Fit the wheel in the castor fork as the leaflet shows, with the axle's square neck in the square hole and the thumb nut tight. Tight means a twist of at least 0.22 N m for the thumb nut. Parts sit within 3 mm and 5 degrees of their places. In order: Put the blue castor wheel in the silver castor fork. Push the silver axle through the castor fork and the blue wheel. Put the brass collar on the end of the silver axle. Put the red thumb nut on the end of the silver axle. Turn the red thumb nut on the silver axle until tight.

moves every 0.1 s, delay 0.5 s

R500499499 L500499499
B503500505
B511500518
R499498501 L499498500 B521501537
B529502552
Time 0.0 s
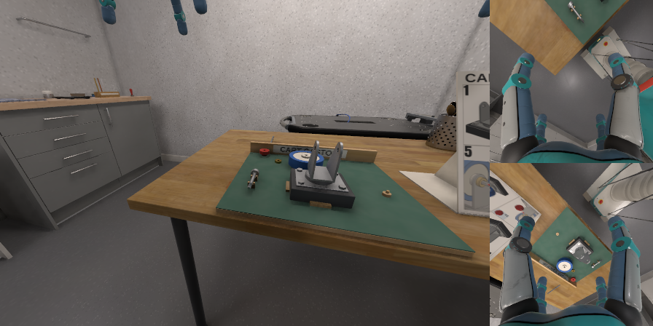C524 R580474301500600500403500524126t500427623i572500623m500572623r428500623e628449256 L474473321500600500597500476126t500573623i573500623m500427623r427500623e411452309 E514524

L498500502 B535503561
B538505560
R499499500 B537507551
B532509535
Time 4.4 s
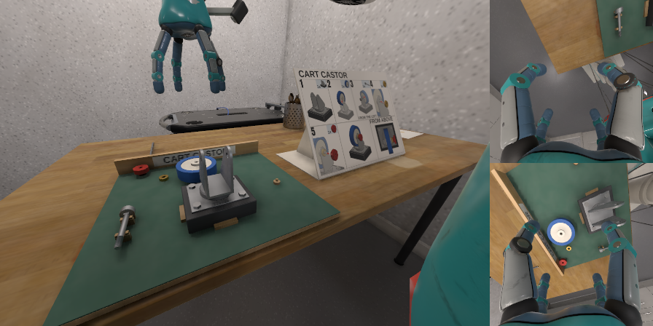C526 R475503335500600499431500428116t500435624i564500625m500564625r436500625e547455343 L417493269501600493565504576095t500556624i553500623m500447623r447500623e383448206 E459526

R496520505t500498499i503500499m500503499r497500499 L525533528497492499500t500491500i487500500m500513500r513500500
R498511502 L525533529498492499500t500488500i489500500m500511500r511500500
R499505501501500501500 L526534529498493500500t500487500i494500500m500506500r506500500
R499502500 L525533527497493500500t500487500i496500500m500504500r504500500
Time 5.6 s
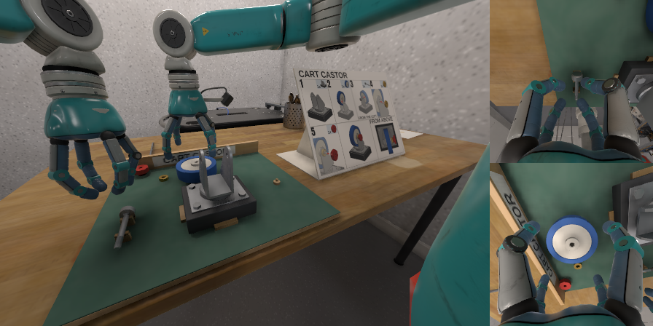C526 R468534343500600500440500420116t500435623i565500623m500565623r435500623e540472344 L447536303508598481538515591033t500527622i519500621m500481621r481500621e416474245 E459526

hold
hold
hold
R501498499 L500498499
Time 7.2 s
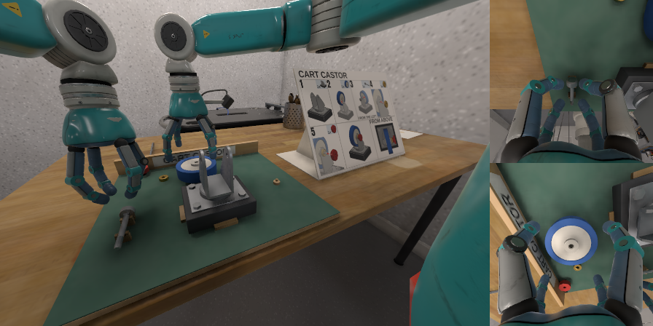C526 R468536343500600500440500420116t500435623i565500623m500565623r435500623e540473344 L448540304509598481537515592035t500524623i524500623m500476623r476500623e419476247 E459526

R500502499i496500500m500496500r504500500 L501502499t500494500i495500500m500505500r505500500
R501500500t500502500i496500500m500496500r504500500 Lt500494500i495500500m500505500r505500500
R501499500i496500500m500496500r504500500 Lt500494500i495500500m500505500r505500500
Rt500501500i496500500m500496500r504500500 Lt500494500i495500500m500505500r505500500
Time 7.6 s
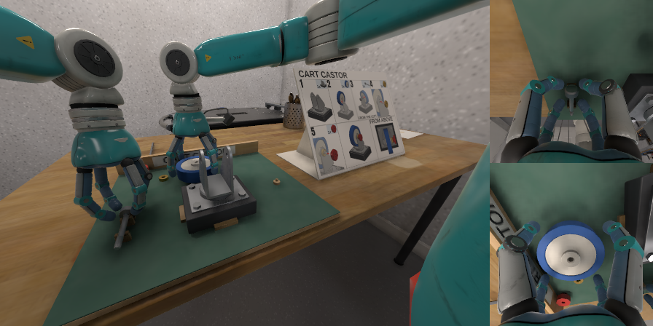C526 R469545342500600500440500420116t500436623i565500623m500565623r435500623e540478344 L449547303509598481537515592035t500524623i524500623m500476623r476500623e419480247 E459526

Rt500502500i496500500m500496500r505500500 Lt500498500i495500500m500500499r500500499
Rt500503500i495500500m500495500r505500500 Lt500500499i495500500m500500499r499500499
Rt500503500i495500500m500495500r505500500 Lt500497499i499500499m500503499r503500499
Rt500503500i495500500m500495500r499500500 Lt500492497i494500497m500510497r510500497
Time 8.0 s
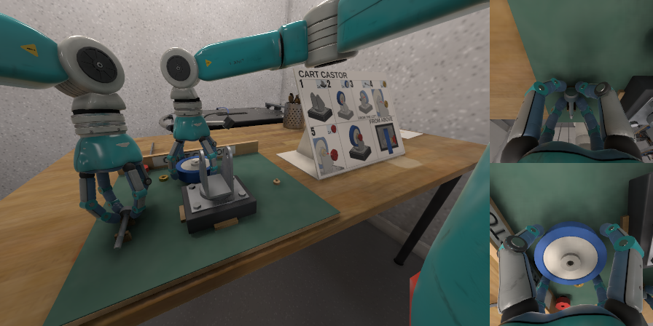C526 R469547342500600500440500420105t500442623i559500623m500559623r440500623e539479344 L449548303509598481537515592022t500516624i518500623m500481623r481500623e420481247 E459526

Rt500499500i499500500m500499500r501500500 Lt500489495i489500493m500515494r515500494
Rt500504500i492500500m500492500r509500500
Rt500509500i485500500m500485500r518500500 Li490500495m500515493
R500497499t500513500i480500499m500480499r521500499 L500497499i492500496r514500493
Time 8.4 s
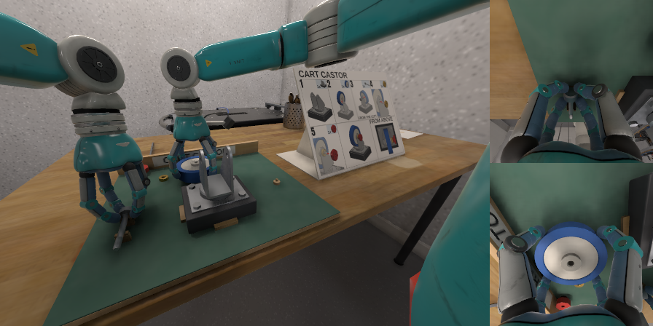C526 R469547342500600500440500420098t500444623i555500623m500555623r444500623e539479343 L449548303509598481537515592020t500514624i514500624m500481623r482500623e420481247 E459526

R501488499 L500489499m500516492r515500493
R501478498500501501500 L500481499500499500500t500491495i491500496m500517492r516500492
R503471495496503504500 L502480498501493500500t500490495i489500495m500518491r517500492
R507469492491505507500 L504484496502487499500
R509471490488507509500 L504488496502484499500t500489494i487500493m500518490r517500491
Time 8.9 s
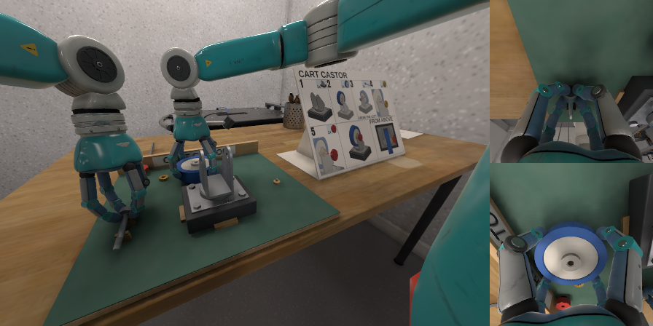C526 R469547342500600500440500420095t500445623i554500623m500554623r446500623e539479344 L449548303509598481537515592016t500512623i512500621m500482624r483500623e420481247 E459526

R509473488487508510500 L504490495502483500500
R509474488487508510500 L505491495502482500500
R509473489487508510500 L504491496502482500500
R509474489486508510500 L504492496502482500500
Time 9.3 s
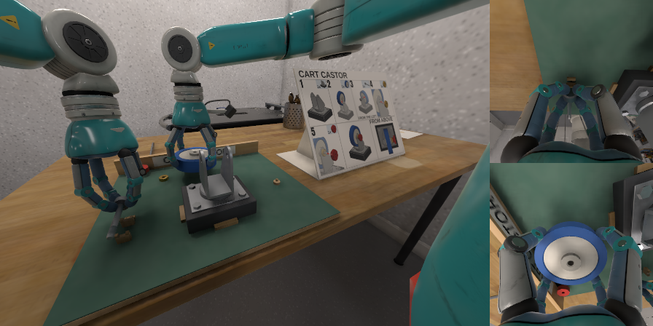C526 R469538341496600495437494422094t500446623i553500623m500553623r446500623e542476344 L450542303510598482530514594015t500511623i512500622m500483623r484500623e418477246 E459526

R509475488486508510500 L504492496502482500500
R509477488486508510500 L504492496502482500500i488499494
R510478488486508511500 L504491495502483499500
R510481488487508511500 L504491495502483499500
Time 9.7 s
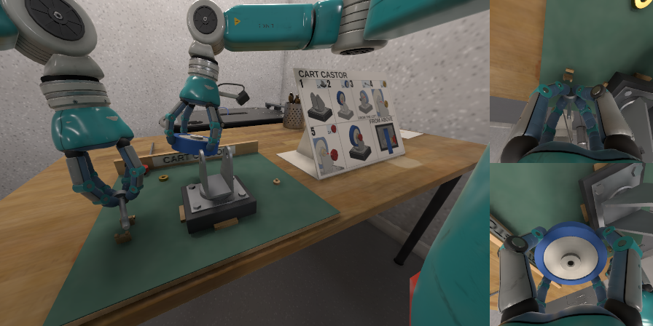C526 R473527336480595478431470434094t500445623i553500623m500553623r446500623e554474345 L451538301514598489504511599014t500511623i512500622m500483623r484500623e412475243 E459526

R510483487487508510500 L504491496502482500500
R510484487486508510500 L504492496502482500500
R510486488486508510500 L504492495502482500500
R509488488486508510500 L505492495502482500500i489499494m501519490r518499490
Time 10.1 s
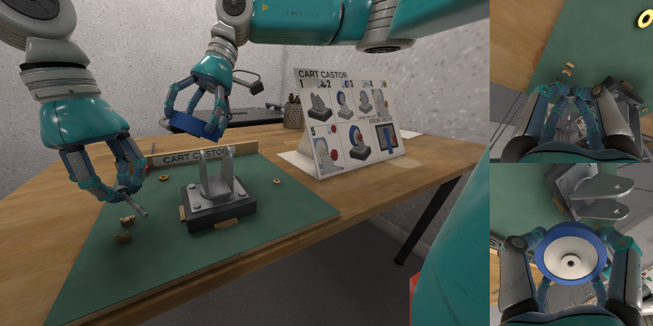C526 R476516331462584462431447451094t500445623i553500623m500553623r446500623e567473345 L453535300516599496477507597014t500511623i512500622m500483623r484500623e407472241 E459526

R509490488487508510500 L505491495502482500500
R509492488487508511500 L504492496502482500500
R509493487486508511500 L504492496502483500500
R510495487486508510500 L505491496502483499500
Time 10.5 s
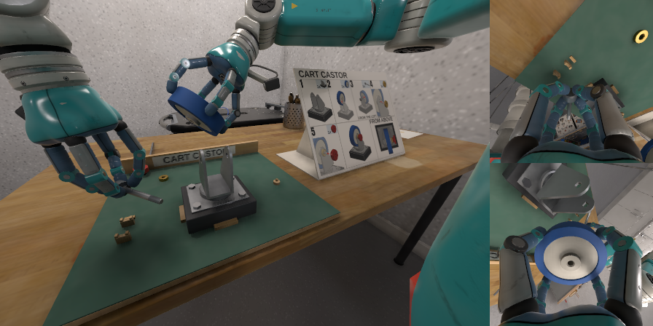C526 R480509325444568453436429473094t500445623i553500623m500553623r446500623e579473342 L454532299517598504452505588014t500511623i512500622m500483623r484500623e404470238 E459526

R510496488487508510500 L505491495502482500500i489499495m501519490r518499490
R509497487487508510500 L505491495502482500500
R509498486486508511500 L505492496502482500500
R509499486486508511500 L505493498502485500500
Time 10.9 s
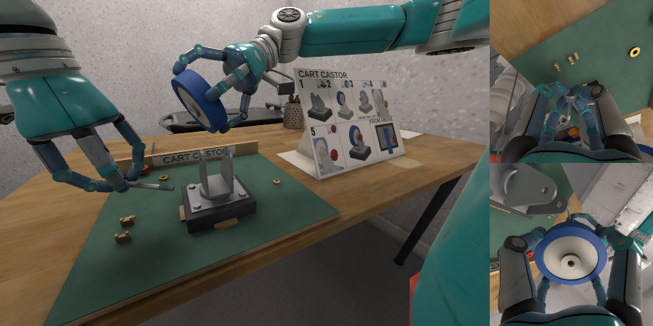C526 R483506320429548448446416496094t500445623i553500623m500553623r446500623e591475337 L456529297514598512430502571014t500511623i512500622m500484623r485500623e402466236 E459526

R509500487487508510500 L507494499501488500500
R508505488488507509500 L508495500
R506512490490506508500 L508497501500498500500i489499495m501519490r518499490
R504517493494503505500 L506498502i490499495m501519490r518499490
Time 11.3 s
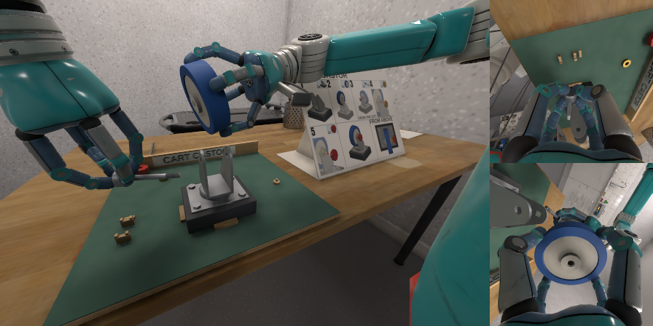C526 R486504314417526451460410520094t500445623i553500623m500553623r446500623e601479331 L458526296511598518413500550014t500511623i512500622m500484623r485500623e401463235 E459526

R502520496 L504498501i490499495m501519490r518499490
R500517499 Li490499495m501519489r518499490
R500511500500500500500 Li490499495m502519489r518499490
R500505499 Li490499495m502519489r518499489
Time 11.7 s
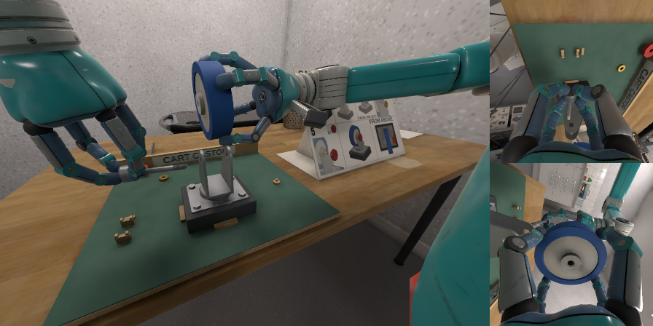C526 R490506310409504458477412541094t500445623i553500623m500553623r446500623e608491324 L460524296508598521407500537014t500511623i512500622m500484623r485500623e403460236 E459526

R500502499 Li490499495m502519489r518499489
L500498500i490499495m502519490r518499490
Li490499495m502519489r518499490
R501498499i481499499r519499499 Li490499495m502519489r518499490
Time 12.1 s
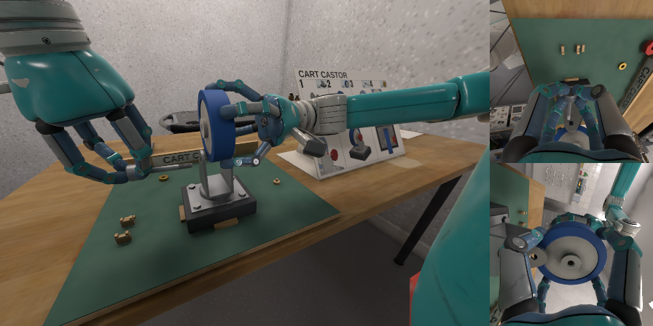C526 R490514309409500459480413544094t500445623i553500623m500553623r446500623e609501319 L462524296508598521407500537014t500511623i512500622m500484623r485500623e404460237 E459526

Ri481499499r519499499 Li490499495m502519489r518499490
R501499499i481499499r519499499 L501498500i490499495m502519489r518499490
R500503499i481499499r519499499 L504498502501498499500i490499495m502519489r518499490
R499509498i481499499r519499499 L507498504501496499500i490499495m502519489r518498490
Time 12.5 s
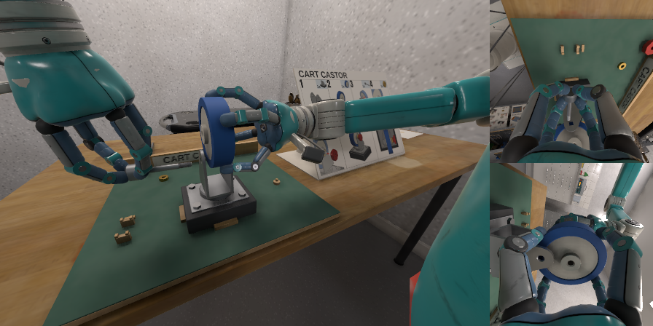C526 R490516309409500459480413545094t500445623i553500623m500553623r446500623e609502319 L461524296508598521407500537014t500511623i512500622m500484623r485500622e404460237 E459526

R499513499i481499499r519499499 L508498504t501489494i490499495m502519489r518498490
R500515499i481499499r519499499 L506498503500498500500t501489494i490499495m502519489r518498490
R500513499i481498499r519498499 L504498502t501489494i490499495m502519489r518498490
R500509499i481498499r519498499 L503498500t501489494i490499495m502519489r518498490
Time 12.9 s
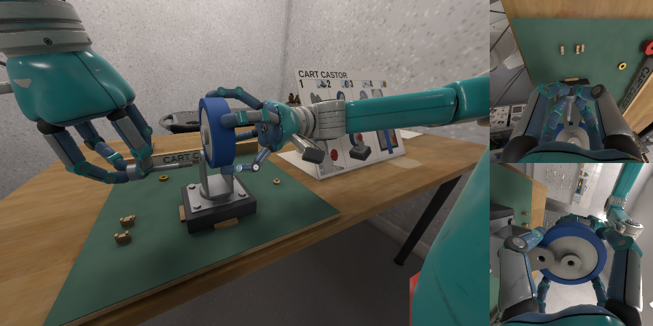C526 R490516308409500459480413545094t500445623i553500623m500553623r446500623e609502319 L462524297508597521407500536014t500511623i512500622m500484623r485500622e404460238 E459526

R500505499i481498499r519498499 Lt501489494i489499495m503519489r518498490
R501502499i481498499r519498499 Lt501489494i489499495m503519489r517498490
Ri481498499r519498499 L502497500t501489494i490499495m503519489r517498490
Ri481498499r519498499 Lt501489494i489499495m503519489r517498490
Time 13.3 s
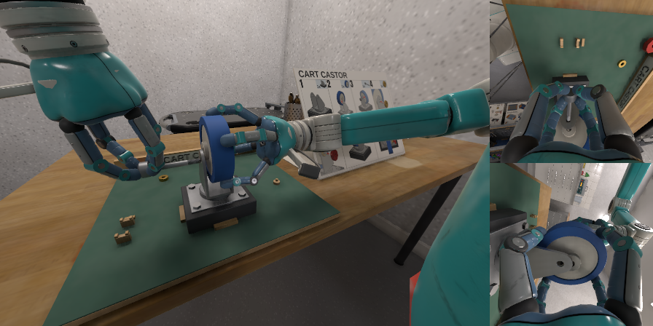C526 R490523308409500460480413545094t500445623i553500623m500553623r446500623e608506318 L464524298508597522405500532014t500511623i512500622m500484623r485500622e406461239 E459526

Ri481498499m499482499r519498499 Lt501489494i489499495m503519489r517499490
Ri481498499m499482499r519498499 Lt501489494i489499495m503519489r517499490
Ri481498499m499482499r519498499 Lt501489494i489499495m503519489r517499490
R500497500i481498499m499482499r519498499 L501498499501501498500t501489494i489499495m503519489r517499490
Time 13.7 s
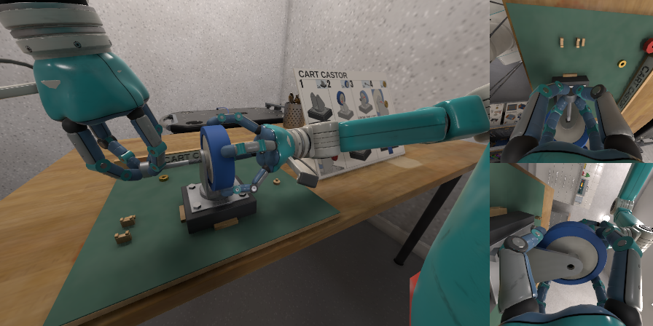C526 R490526308409500459480413545094t500445623i553500623m500553623r446500623e608508317 L465525298508597522405500532014t500511623i513500622m500484623r485500622e407461240 E459526

R500497501i481498499m499482499r519498499 L501498498502502497500t501489494i489499495m503519489r517499491
Ri481498499m499482499r519498499 L500498498502502497500t501489494i489499495m503519489r517499491
Ri481498499m499482499r519498499 L499498499501501498500t501489494i489499495m503519489r517499491
Ri481498499m499482499r519498499 Lt501489494i489499494m503519489r517499490
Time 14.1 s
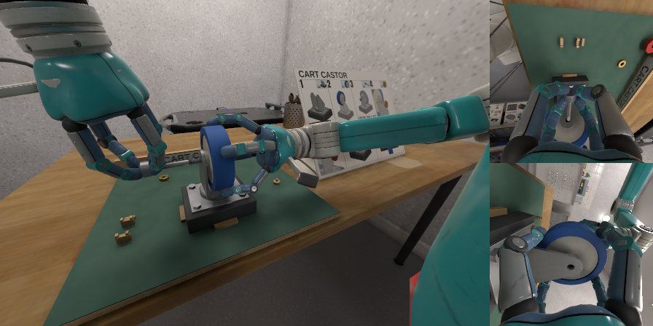C526 R490526308409500459480413545094t500445623i553500623m500553623r446500623e608508317 L465524299508597522405500532014t500511623i513500622m500484623r485500622e407461240 E459526

Ri481498499m499482499r519498499 Lt501489494i489499494m503519489r517499490
Ri481498499m499482499r519498499 Lt501489494i489499494m503519489r517499490
Ri481498499m499482499r519498499 Lt501489494i489499495m503519489r517499491
Ri481498499m499482499r519498499 L501498499t501489494i489499495m503519489r517499491
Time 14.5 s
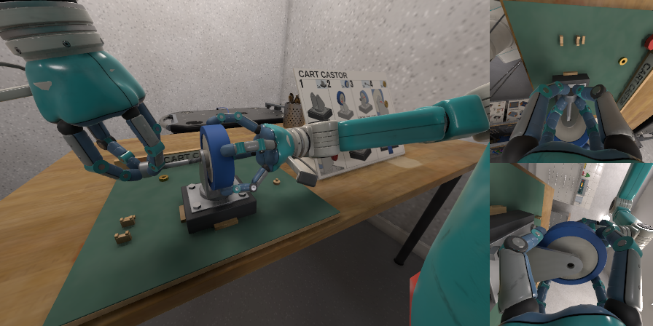C526 R490526308409500459480413545094t500445623i553500623m500553623r446500623e608508317 L464524298512597523406503534014t500511623i512500622m500484623r485500622e405462238 E459526

Ri481498499m499482499r519498499 L502498500499499502500t501489494i489499495m503519489r517498491
Ri481498499m499482499r519498499 L502498500498499503500t501490494i489499495m503519489r517498491
R501498500i481498499m499482499r519498499 L502498500499499503500t501489494i489499495m503519489r517498491
Ri481498499m499482499r519498499 L502498501t501489494i489499494m503519489r517498491
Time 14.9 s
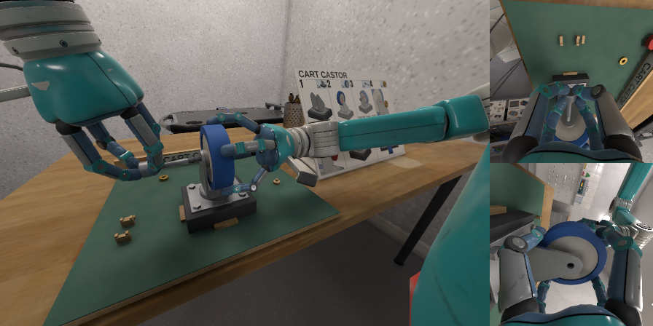C526 R490525308409500459480413545094t500445623i553500623m500553623r446500623e608508317 L464524298512596523406503534014t500511623i512500622m500484623r485500622e404462238 E459526

Ri481497499m499482499r519497499 L503498501500500501500t501489494i489499494m504519489r517498491
Ri481497499m499482499r519497499 Lt501489494i490499495m504519489r517498491
Ri481497499m499482499r519497499 Lt501489494i490499495m504519489r516499491
Ri481497499m499482499r519497499 L503497500500500500500t501489494i490499495m504519489r516499491
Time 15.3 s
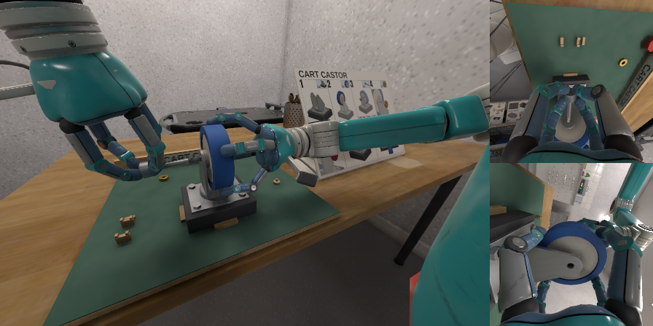C526 R490526308409500459480413545094t500445623i553500623m500553623r446500623e608508317 L465524298509597522406501533014t500511623i513500623m500484623r485500622e406461239 E459526

Ri481497499m499482499r519497499 Lt501489494i490499495m504519489r516499491
Ri481497499m499482499r519497499 Lt501489494i490499495m504519489r516499491
Ri481497499m499482499r519497499 Lt501489494i490499495m504519489r516499491
R501498499i481497499m499482499r519497499 L503498500500499501500t501489494i489499495m504519490r516499492
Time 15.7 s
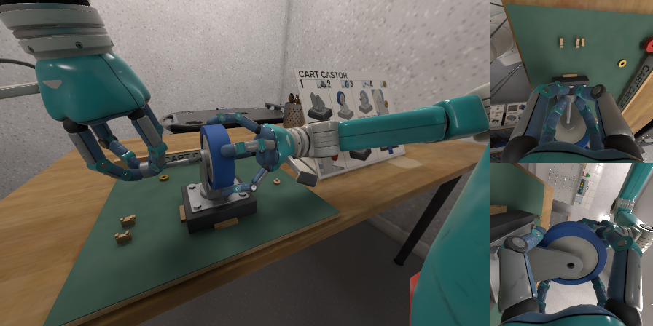C526 R490526309409500459480413545094t500445623i553500623m500553623r446500623e608508317 L465525298507597521406500533014t500511623i513500623m500484622r485500622e407461240 E459526

Ri481497499m499482499r519497499 L502497500499498503500t501489494i489499495m504519490r516499492
Ri481497499m499482499r519497499 L501497500499499503500t501489494i489499495m504519489r515499492
Ri481497499m499482499r519497499 L501498499499499502500t501489494i488499494m504519489r516499492
Ri481497499m499482499r519497499 L500499499499499502500t501489494i487499494m504519490r516499492
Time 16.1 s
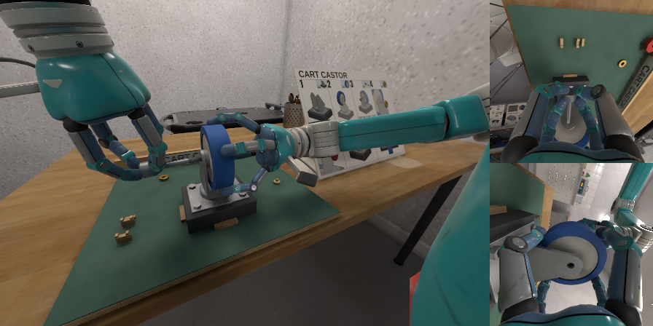C526 R490526309409500459480413545094t500445623i553500623m500553623r446500623e608508317 L465524298507597521406500533014t500511623i513500623m500484622r485500622e407460240 E459526

Ri481497499m499482499r520497499 Lt501489494m504519490r515499492
Ri481497499m499482499r520497499 L500498500t501489494i488499494m504519489r516499492
R500498499i481497499m499482499r520497499 Lt501489494m504519489r516499492
Ri481497499m499482499r519497499 Lt501489494m504519489r516499492
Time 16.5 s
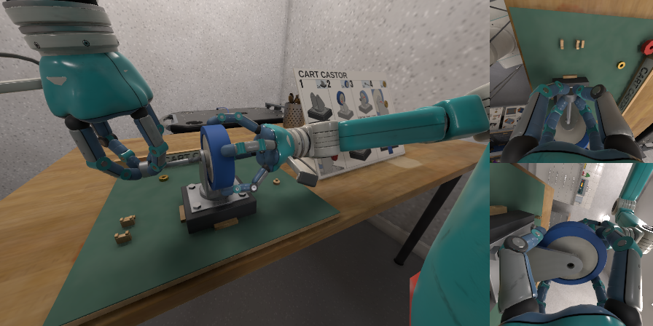C526 R490526309409500459480413545094t500445623i553500623m500553623r446500623e608508317 L465524298503598520405497532014t500511623i513500623m500484623r485500622e409459241 E459526

Ri481497499m499482499r519497499 Lt501489494m504519489r516499492
Ri481497499m499482499r520497499 Lt501489494m504519489r516499492
Ri481497499m499482499r520497499 L501498499501501498500t501489494m504519489r516499492
Ri481497499m499482499r520497499 L501498500502502496500t501489494m504519489r516499492
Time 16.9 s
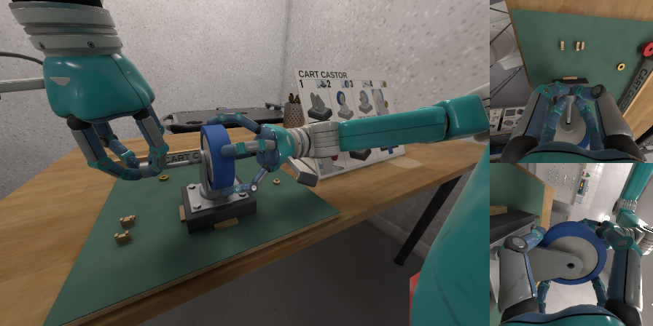C526 R490526308409500459480413545094t500445623i553500623m500553623r446500623e608508317 L464524298502598519405496531014t500511623i512500623m500484623r485500622e410459241 E459526

Ri481497499m499482499r520497499 L501498500502502496500t501489494m504519489r515499492
Ri481497499m499482499r520497499 L502498500t501489494m504519489r516499492
Ri481497499m499482499r520497499 L502498501501501499500t501489494m504519489r516499492
Ri481497499m499482499r520497499 L502497501t501489494m504519489r516499492
Ri481497499m499482499r520497499 Lt501489494m504519489r516499491
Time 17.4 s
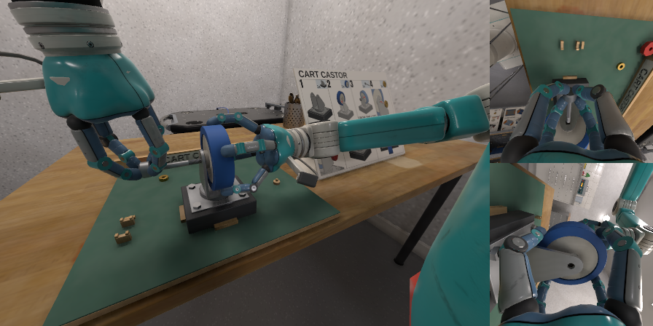C526 R490526308409500459480413545094t500445623i553500623m500553623r446500623e608508317 L465524298503598520405496532014t500511623i512500623m500484623r485500622e409459241 E459526

Ri481497499m499483499r520497499 Lt501490494i489499494m504519489r516499491
Ri481497499m499483500r520497499 L501498499t501490494i489499494m504519489r516499491
Ri481497499m499483500r520497499 Lt501490494i489499494m504519489r516499491
Ri481497499m499483500r520497499 L500498499t501490494i489499494m504519489r515498492
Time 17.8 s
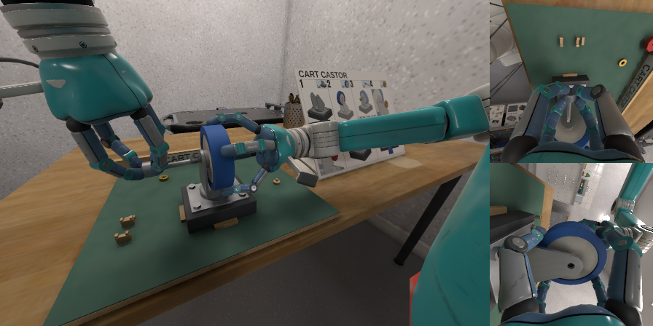C526 R490526308409500459480413545094t500445623i553500623m500553623r446500623e608508317 L465525299507597521406499534014t500511623i512500623m500484623r485500622e408461240 E459526

Ri481497499m499482499r520497499 L498498498500499498500t501490494m504519489r515498492
Ri481497499m499483499r520497499 L497498497501499497500t501490494m504519489r515498492
Ri481497499m499483499r520497499 L497498497501499497500t501490494m504519489r515498491
Ri481497499m499483499r520497499 L498498498501499498500t501490494m504519489r516498491
Ri481497499m499483499r520497499 Lt501490494i488499494m504519489r515498491
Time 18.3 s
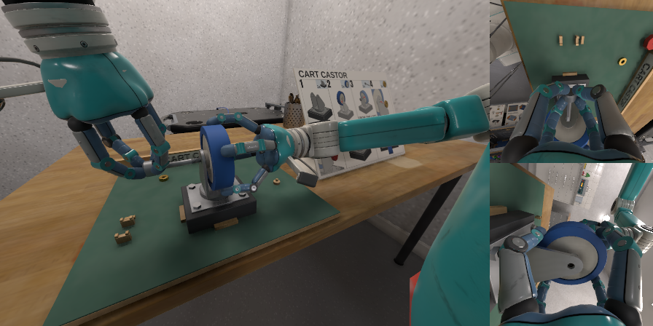C526 R490526308409500459480413545094t500445623i553500623m500553623r446500623e608508317 L465524299507597522406500534014t500511623i512500622m500484623r485500622e408461240 E459526

Ri481497499m499483499r520497499 Lt501490494i488499494m504519489r515498492
Ri481497499m499483499r520497499 Lt501490495i488499494m504519489r515498492
Ri481496499m499483499r520497499 Lt501490495i489499494m504519489r515498492
Ri481496499m499483499r520496499 Lt501490494i489499494m504519489r515498492
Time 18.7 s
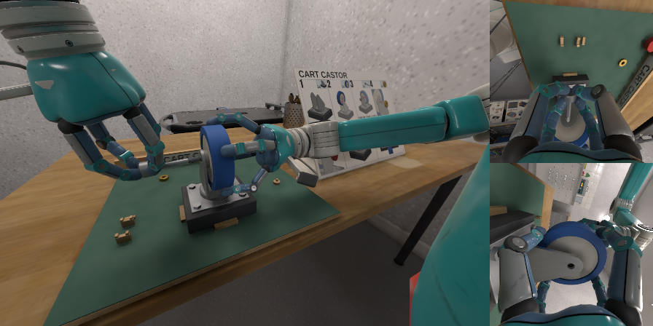C526 R490526308409500459480413545094t500445623i553500623m500553623r446500623e608508317 L464524298511597523405503533014t500511622i512500622m500484623r485500622e405461239 E459526

Ri481496499m499483499r520496499 L501499499499500502500t501490494i489499494m504519489r515498492
Ri481496499m499483499r520496499 L502499500498500504500t501490494i489499494m504519489r515498492
R501497500i481496499m499483499r520496499 L503498501499500504500t501490494i488499494m504519489r515498492
Ri481496499m499483499r520496499 L503498501t501490494i488499494m504519489r515498492
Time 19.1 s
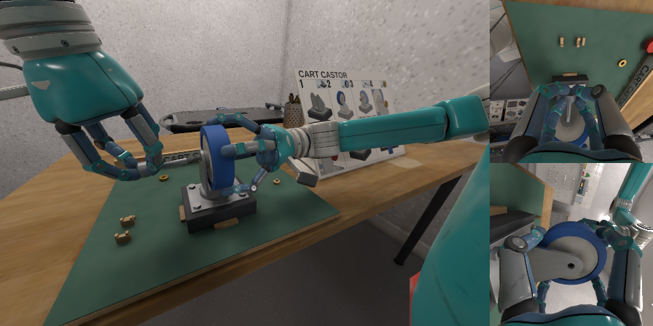C526 R490526308409500459480413545094t500445623i553500623m500553623r446500623e608508317 L464524298511597523405503532014t500511622i512500622m500484623r485500622e405462238 E459526

Ri481496499m499483500r520496499 L502499500500500501500t502490494i489499494m504519489r515498492
Rt500512500i481496499m499483500r520496499 L502498500t502490495i489499495m504519489r515498492
Ri481496499m499483499r520496499 Lt502490495i488499494m504519489r515498492
Ri481496499m499483499r520496499 Lt502490495i488499494m504519489r515498492
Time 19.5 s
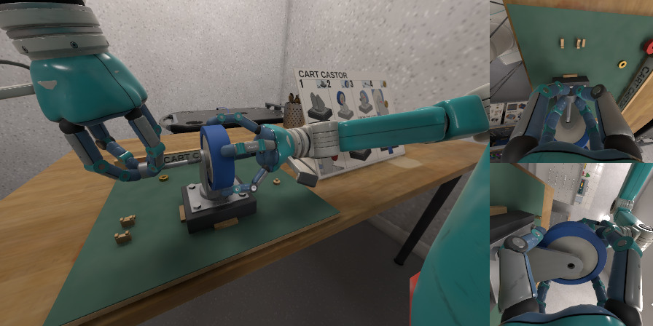C526 R490526308409500459480413545094t500445623i553500623m500553623r446500623e608508317 L464525298507597521405500532014t500511622i512500622m500484623r485500622e406461239 E459526

Ri482496499m499483499r520496499 Lt502490494i488499494m504519489r515498492
Ri482496499m499483499r520496499 Lt502490494i488499494m504519489r515498492
Ri481496499m499483499r520496499 Lt502490494i488499494m504519489r515498492
R500498499i481496499m499483499r520496499 L499498498500500499500t502490495i488499494m504519489r515498492e498497498
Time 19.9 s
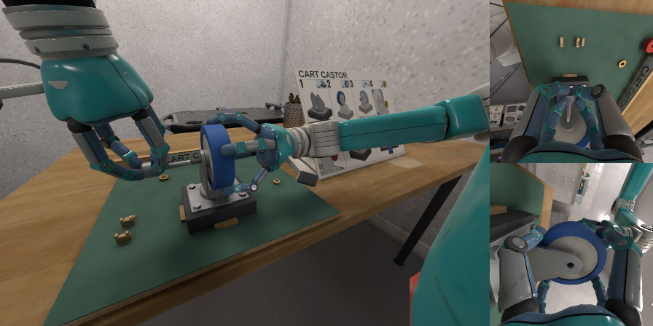C526 R490525309409500459480413545094t500445623i553500623m500553623r446500623e608508317 L465525299506598521405499532014t500511622i512500622m500484623r485500622e408460240 E459526

R500498498i481496499m499483500r520496499 L497498497501501498500t502490495i488499494m504519489r515498492
Ri482496499m499483500r520496499 L497497498501501498500t502490495i488499494m504519489r515498492
Ri482496499m499483499r520496499 L498498498t502490494i488499494m504519489r515498492
Ri482496499m499483499r520496499 L499498499t502490494i488499494m504519489r515498492
Ri482496499m499483499r520496499 Lt502490494i488499494m504519489r515498492
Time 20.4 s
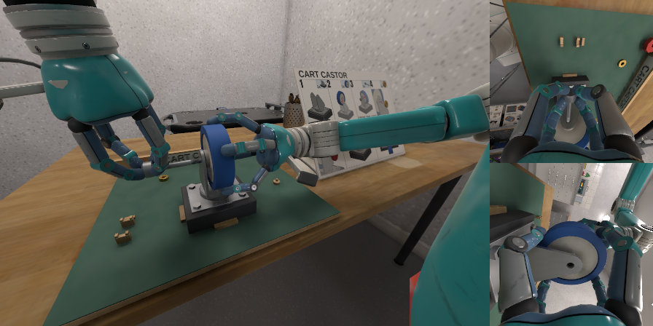C526 R490525309409500459480413545094t500445623i553500623m500553623r446500623e608508317 L465525299506598521405499532014t500511622i512500622m500484623r485500622e408460240 E459526

Ri481496499m499483499r520496499 Lt502490495i488499494m504519489r515498492
Ri482496499m499483499r520496499 Lt502490495i488499494m504519489r515498492
Ri482496499m499484500r520496499 Lt502490495i488499494m504519489r515498492
R500498500i482496499m499484500r520496499 L501497500500499501500t502490494i488499494m504519489r515498492
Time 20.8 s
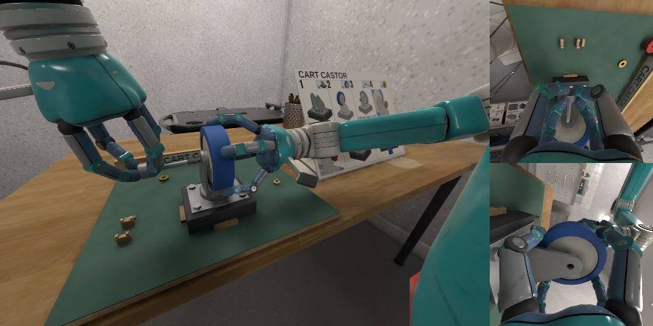C526 R490526308409500459480413545094t500445623i553500623m500553623r446500623e608508317 L464525298508597522406501533014t500511623i512500622m500484623r485500622e406460239 E459526

Ri482496499m499484499r520496499 L502497501499499503500t502490494i488499494m504519489r515498492
Ri482496499m499483499r520496499 L503498501t502490494i488499494m504519489r515498492
Ri482496499m499483499r520496499 L503498501t502490495i488499494m504519489r515498492
Ri482496499m499484500r520496499 L502498500t502490495i488499494m504519489r515498492
Ri482496499m499484500r520496499 L503498500t502490495i488499494m504519489r515498492
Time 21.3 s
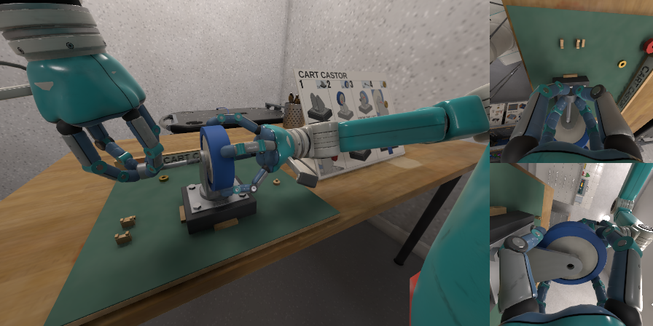C526 R490526308409500459480413545094t500445623i553500623m500553623r446500623e608508317 L464525298508597522406501533014t500511623i512500622m500484623r485500622e406460239 E459526

R501498500i482496499m499484500r520496499 Lt502490494i488499494m504519489r515498492
Ri482496499m499484499r520496499 Lt502490494i488499494m504519489r515498492
Ri482496499m499484499r520496499 Lt502490494i488499494m504519489r515497492
Rt500513500i482496499m499484499r520496499 Lt502490495i488499494m504519489r515497492
